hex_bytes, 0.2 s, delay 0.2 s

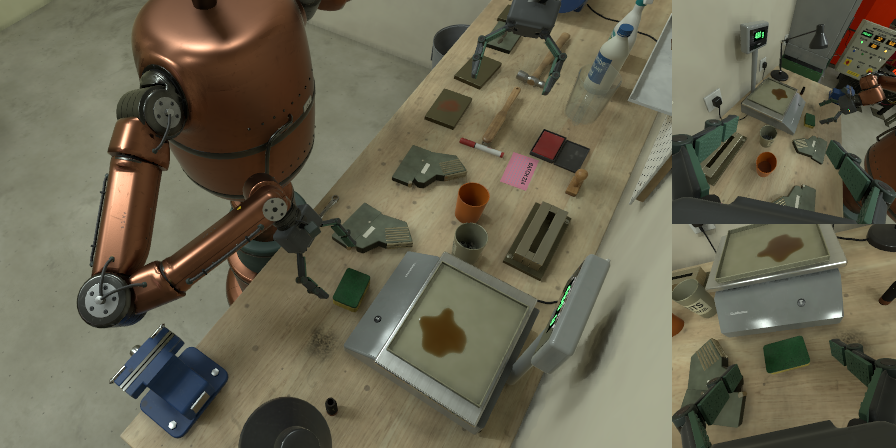R -32 977 527, 56 78 -26, -43 1 -90, 138. L 339 682 804, -33 55 -77, -92 -2 38, 138. Camera 1979, -3 83 56, 100 4 0

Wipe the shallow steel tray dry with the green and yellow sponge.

7FD7FE8047F87FB7F9001800800800800800800000
